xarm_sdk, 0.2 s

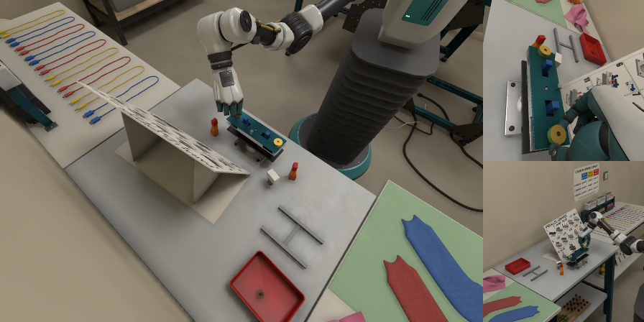R 623 -418 113, -2 2 -100, 74 67 0, 10, tips 15 28 124, 16 63 125, 6 44 72, -10 40 64, -21 39 58. Base. Camera 1043 -207 630, -46 -20 -87, -43 90 2
arm.set_servo_cartesian([623.1, -418.0, 112.5, 179.9, -1.4, 132.3])
arm.set_gripper_position(92)
arm.move_thumb(15.2, 28.0, 124.2)
arm.move_index(15.6, 62.9, 124.9)
arm.move_middle(6.4, 43.7, 72.4)
arm.move_ring(-10.1, 40.1, 64.3)
arm.move_little(-21.3, 39.0, 57.7)
base.move(0.0, 0.0, 0.0)

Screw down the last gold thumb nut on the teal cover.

arm.set_servo_cartesian([622.4, -418.1, 113.3, 180.4, -1.5, 109.8])
arm.set_gripper_position(0)
arm.move_thumb(16.1, 42.0, 120.2)
arm.move_index(16.6, 50.9, 120.9)
arm.move_middle(6.4, 43.7, 69.4)
arm.move_ring(-10.1, 40.1, 61.3)
arm.move_little(-20.3, 40.0, 54.7)
